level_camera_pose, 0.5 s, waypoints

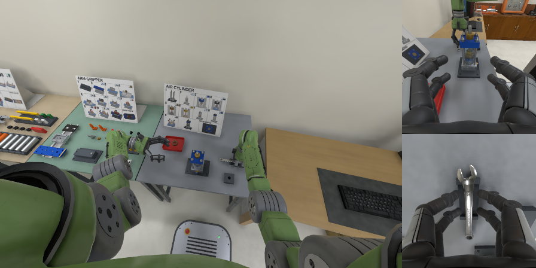R 224 824 388, 0 100 0, -14 0 -99, 27, tips 18 -22 146, 18 21 146, -18 22 146, -18 -21 146. L -193 687 386, 96 26 -14, -14 0 -99, 72, tips 18 44 147, 18 -44 147, -18 -43 147, -18 44 146. Base. Camera 846, 0 81 59, 100 0 0
R556706347500600500486500401027t500500500i500500500m500500500r500500500 L452672347596526486486500401072t500500500i500500500m500500500r500500500 B500500500

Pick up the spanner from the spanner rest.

R556707347500600500485500401027m500501500r500499500 L452672347595527486486500401073r500500501
